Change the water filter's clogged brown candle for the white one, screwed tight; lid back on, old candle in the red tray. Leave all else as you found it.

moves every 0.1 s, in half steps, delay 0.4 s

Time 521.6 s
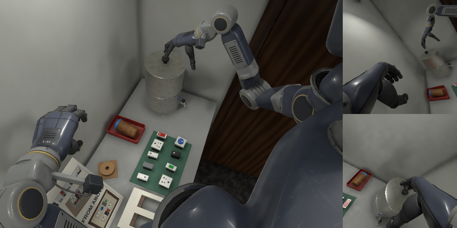C555 R522637407499600500412499548096t515488623i521605624m504607626r487607622l472602604e592643376 L454616314501587550499550413043t515482624i521424625m504424626r488423622l473421609e476654246

R509500483
hold
hold
R502498499
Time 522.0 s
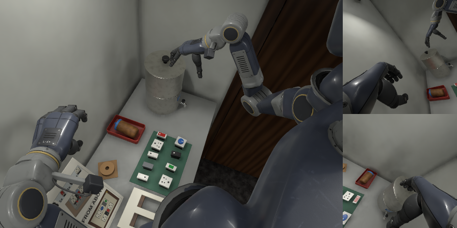C555 R526637397499600500412499548096t515488623i521605624m504607626r487607622l472602604e594647371 L454616314501587550499550413043t515482624i521424625m504424626r488423622l473421609e476654246

hold
hold
hold
hold
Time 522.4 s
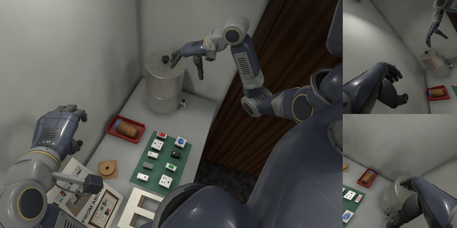C555 R527637395499600500412500548096t515488623i521605624m504607626r487607622l472602604e594648371 L454616315501587550499550413043t515482624i521424625m504424626r488423622l473421609e476654246

hold
hold
hold
hold
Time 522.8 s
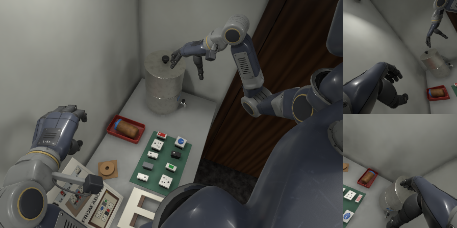C555 R527637395499600500412500548096t515488623i521605624m504607626r487607622l472602604e594648371 L454616314501587550499550413043t515482624i521424625m504424626r488423622l473421609e476654246

done
